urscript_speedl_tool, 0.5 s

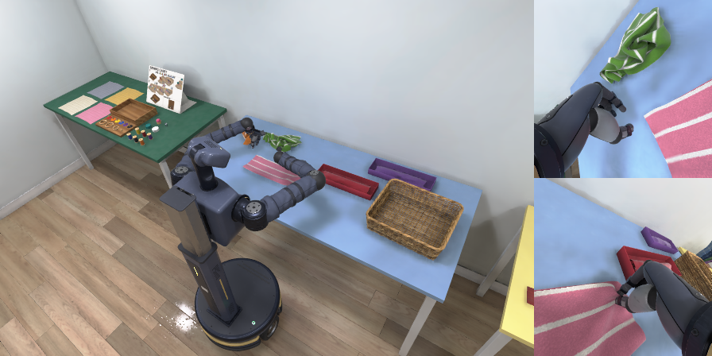R 76 1300 1384, 12 99 4, 96 -13 27, 0, tips 13 38 125, 16 52 126, 7 45 62, -10 43 56, -22 42 51. L -205 1254 1637, -24 97 -6, -51 -18 -84, 14, tips 15 -26 124, 15 -67 125, 7 -43 74, -10 -40 66, -21 -39 60. Base. Camera 1336, -7 69 72, 99 10 0

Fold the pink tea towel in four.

speedl(in_tool([0.000, 0.006, -0.006, -0.61, -0.01, 0.03]), a=5) # right
rq_move(255) # right
set_thumb([0.000, 0.000, 0.000]) # right
set_index([0.000, 0.000, 0.000]) # right
set_middle([0.000, 0.000, 0.000]) # right
set_ring([0.000, 0.000, 0.000]) # right
set_little([0.000, 0.000, 0.000]) # right
speedl(in_tool([0.000, 0.000, 0.000, 0.00, 0.00, 0.00]), a=5) # left
rq_move(218) # left
set_thumb([0.000, 0.000, 0.000]) # left
set_index([0.000, 0.000, 0.000]) # left
set_middle([0.000, 0.000, 0.000]) # left
set_ring([0.000, 0.000, 0.000]) # left
set_little([0.000, 0.000, 0.000]) # left
set_base([0.000, 0.000, 0.000])
